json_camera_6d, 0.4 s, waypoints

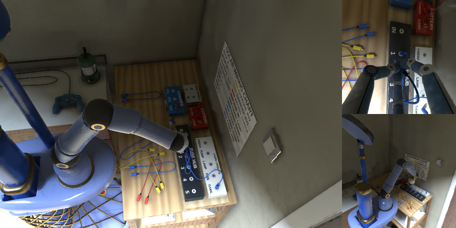R 42 130 1308, 11 10 99, 96 24 -13, 4, tips 0 -5 142, 12 3 146, -11 3 146. Base. Camera 2098, 4 -56 -83
{"arm": {"position": [0.042, 0.130, 1.308], "rotation": [0.248, -0.966, 0.069, 0.963, 0.237, -0.130], "gripper": 0.004, "thumb": [0.000, -0.005, 0.142], "index": [0.012, 0.003, 0.146], "middle": [-0.011, 0.003, 0.146]}, "base": [0.000, 0.000, 0.000]}

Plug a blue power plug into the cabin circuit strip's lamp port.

{"arm": {"position": [0.120, 0.155, 1.288], "rotation": [-0.148, -0.957, 0.249, 0.926, -0.223, -0.306], "gripper": 0.009, "thumb": [0.000, 0.005, 0.136], "index": [-0.014, -0.007, 0.128], "middle": [0.015, -0.007, 0.127]}, "base": [0.000, 0.000, 0.000]}
